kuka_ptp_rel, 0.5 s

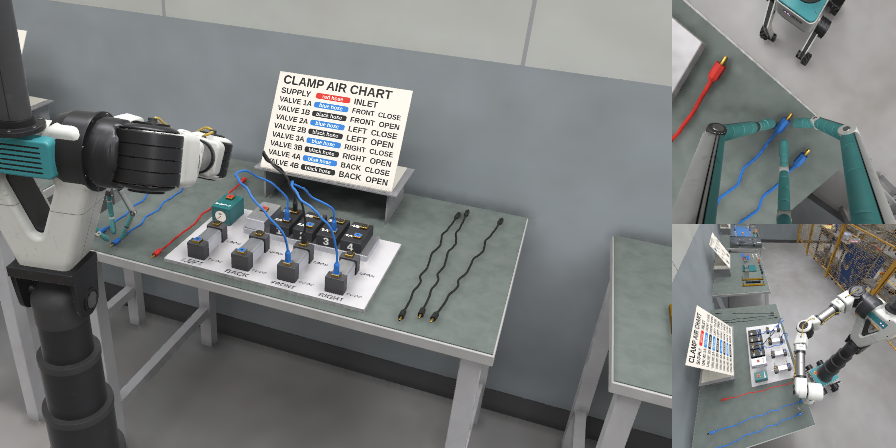R joints 67 0 -83 63 -114 86 152, 511 161 871, 0 0 -100, -1 100 0, 31, tips 0 -22 200, 19 11 199, -19 11 199. Torso joints 457. Base. Camera -934 -678 1803, 86 14 -48, 18 -98 5

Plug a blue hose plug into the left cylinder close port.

PTP_REL {A1 -1.09, A2 -0.64, A3 -0.52, A4 -1.80, A5 -0.71, A6 -1.44, A7 -0.77}
GRIP(31.2)
